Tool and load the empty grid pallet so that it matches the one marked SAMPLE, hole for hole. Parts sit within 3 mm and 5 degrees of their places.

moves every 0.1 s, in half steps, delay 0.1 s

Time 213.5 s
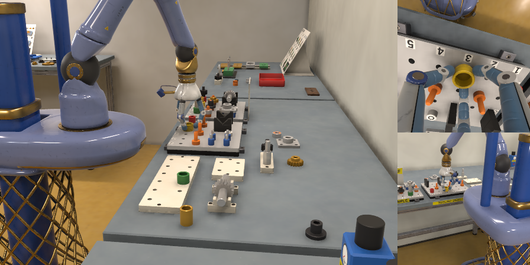C517 R489605605500600499539501592036t500474646i522513646m477513646e459477565

Rt500496500i503502500m497502500
Rt500498500
Rt500498500i503501500m497501500
Rt500498501i502501500
Ri502501500
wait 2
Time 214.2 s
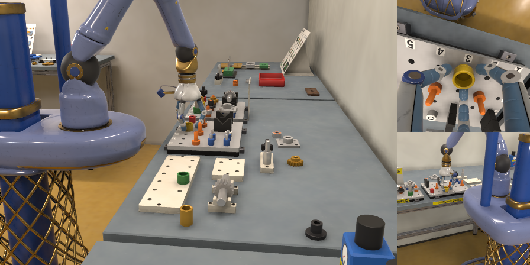C517 R489605605500600499539501592046t500469647i527516646m473516646e459477565

R500492500
R502484501
R502478501
R501472498m499500500
R500466500
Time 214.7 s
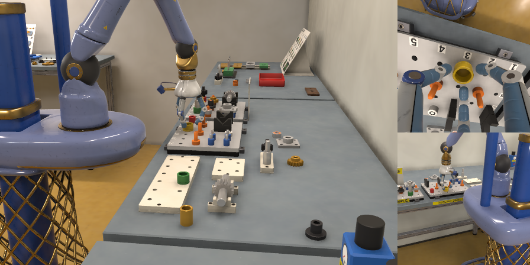C517 R489601605500600499539501592047t500468647i527516646m473516646e457476564

R501464498t500501500m501500500
R500466487m501500500
R498470473
R498482460
R499494450
